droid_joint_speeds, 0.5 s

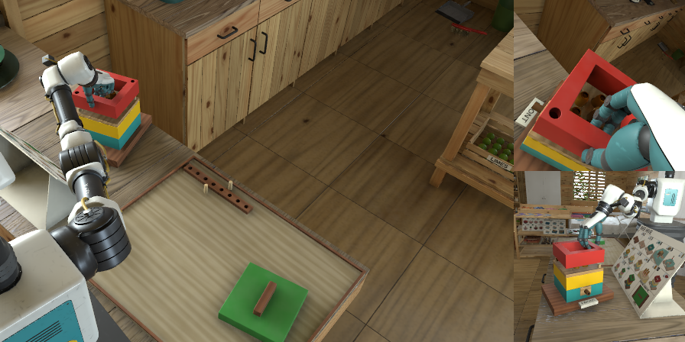R joints 63 22 39 -13 -74 46, 643 -531 213, 7 4 -100, 48 -88 0, 19, tips 15 26 127, 23 60 123, 4 60 120, -10 40 66, -22 39 59. Torso joints 459. Base. Camera -567 62 1288, 45 -52 -72, -68 -73 10

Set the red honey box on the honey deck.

[-0.02, 0.00, 0.02, 0.02, 0.01, 0.01, 0.96, 0.000, 0.000, 0.000, 0.000, 0.000, 0.000, 0.000, 0.000, 0.000, 0.000, 0.000, 0.000, 0.000, 0.000, 0.000, 0.000, 0.000, 0.000, 0.000]
